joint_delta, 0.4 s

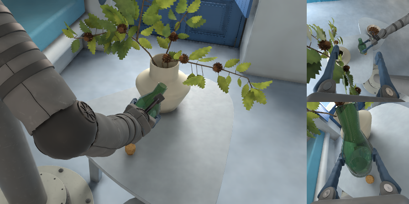R joints 28 49 -79 84 -6 10 -108, 481 -159 631, 49 69 -53, 57 -71 -40, 88. L joints 54 53 -61 124 -118 61 -24, 480 54 976, 26 -71 -65, -94 -33 0, 124. Camera 137 -844 1318, 37 67 -64, 89 -45 4

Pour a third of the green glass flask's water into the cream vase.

R768427186494543581681490 L499501500500501499500500
